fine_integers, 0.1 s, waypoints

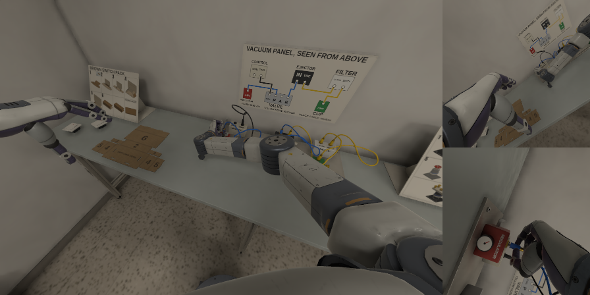R 755 -196 82, 27 -91 -32, 96 27 6, 0, tips 17 35 105, 19 56 107, 7 45 62, -10 43 56, -22 42 51. L 458 221 377, 26 -22 -94, -72 60 -35, 96, tips 15 12 123, 21 -106 124, 4 -106 125, -13 -107 122, -28 -104 102. Base. Head -13 46. Camera 127 -18 617, 68 -16 -72, -23 -97 0
75535,-19578,8206,12316,15520,-8152,29,1663,3523,10528,1862,5624,10730,662,4481,6234,-982,4284,5577,-2178,4163,5072,45777,22057,37725,-12490,26787,-4792,9600,1505,1198,12309,2109,-10565,12424,397,-10619,12530,-1254,-10691,12154,-2813,-10438,10222,0,0,0,-2339,8009

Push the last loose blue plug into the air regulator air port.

75489,-19772,7406,12352,15500,-8092,0,2063,5723,9128,2362,3524,9230,659,4479,6243,-995,4280,5563,-2136,4162,5076,45877,21972,37637,-12558,26773,-4707,9600,1502,1196,12309,2112,-10564,12424,394,-10617,12530,-1257,-10691,12154,-2815,-10437,10222,-4,1,4,-2324,8014
